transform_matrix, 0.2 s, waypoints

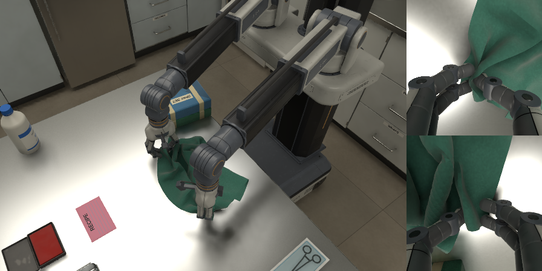R 687 88 896, 1 0 -100, 96 -26 1, 12, tips 0 -15 144, 12 14 145, -12 14 145. L 692 353 907, 0 0 -100, -72 -69 0, 0, tips 0 7 143, 12 -8 144, -12 -7 144. Camera 963 734 1810, -36 -53 -77, -82 57 0
right matrix: 0.263 0.965 0.009 0.687 0.965 -0.263 -0.001 0.088 0.002 0.008 -1.000 0.896; gripper: 0.012; thumb: 0.000 -0.015 0.144; index: 0.012 0.014 0.145; middle: -0.012 0.014 0.145
left matrix: 0.693 -0.721 -0.003 0.692 -0.721 -0.693 -0.001 0.353 -0.002 0.003 -1.000 0.907; gripper: 0.000; thumb: 0.000 0.007 0.143; index: 0.012 -0.008 0.144; middle: -0.012 -0.007 0.144

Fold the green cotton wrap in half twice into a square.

right matrix: 0.263 0.965 0.006 0.687 0.965 -0.263 -0.001 0.088 0.000 0.006 -1.000 0.892; gripper: 0.000; thumb: 0.000 -0.006 0.141; index: 0.012 0.008 0.143; middle: -0.012 0.008 0.143
left thumb: 0.000 0.001 0.140; index: 0.012 -0.002 0.142; middle: -0.012 -0.002 0.142
